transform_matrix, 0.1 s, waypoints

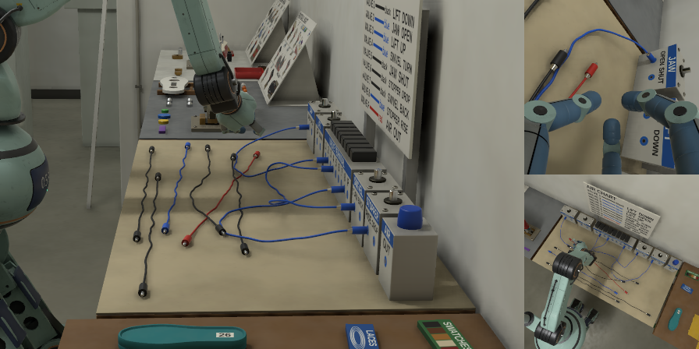R 507 252 884, 34 79 -51, 88 -8 46, 24, tips 0 -20 147, 17 10 146, -18 10 147. Base. Camera 401 -1763 1344, 7 96 -28, 100 -6 2
matrix: -0.324 0.884 0.336 0.507 0.609 -0.077 0.789 0.252 0.724 0.461 -0.513 0.884; gripper: 0.024; thumb: 0.000 -0.020 0.147; index: 0.017 0.010 0.146; middle: -0.018 0.010 0.147
base: 0.000 0.000 0.000

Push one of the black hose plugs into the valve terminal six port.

matrix: -0.366 0.894 0.259 0.498 0.588 0.006 0.809 0.271 0.722 0.448 -0.527 0.880; thumb: 0.000 -0.021 0.147; index: 0.018 0.011 0.147
base: 0.000 -0.001 0.000
